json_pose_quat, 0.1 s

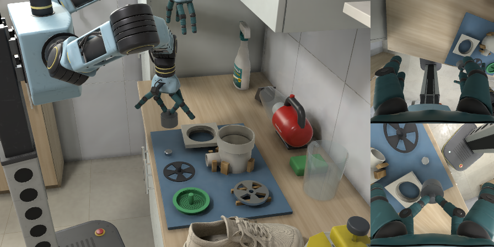R 347 -223 141, 0 1 -100, -69 72 0, 112, tips 19 -92 115, 19 92 115, -19 13 131, -19 -13 131. L 492 -22 346, 0 0 -100, 0 -100 0, 112, tips 19 66 131, 19 -66 131, -19 -66 131, -19 66 131. Camera -80 -1257 790, 37 77 -53, 90 -43 0
{"right": {"position": [0.347, -0.223, 0.141], "rotation": [0.003, -0.375, 0.927, 0.002], "gripper": 0.112, "thumb": [0.019, -0.092, 0.115], "index": [0.019, 0.092, 0.115], "middle": [-0.019, 0.013, 0.131], "ring": [-0.019, -0.013, 0.131]}, "left": {"position": [0.492, -0.022, 0.346], "rotation": [0.001, -1.000, 0.000, 0.001], "gripper": 0.112, "thumb": [0.019, 0.066, 0.131], "index": [0.019, -0.066, 0.131], "middle": [-0.019, -0.066, 0.131], "ring": [-0.019, 0.066, 0.131]}}

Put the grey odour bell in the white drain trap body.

{"right": {"position": [0.349, -0.251, 0.194], "rotation": [-0.002, -0.379, 0.925, -0.001], "thumb": [0.019, -0.092, 0.114], "middle": [-0.019, 0.005, 0.128], "ring": [-0.019, -0.006, 0.128]}, "left": {"rotation": [0.001, -1.000, 0.000, 0.000]}}
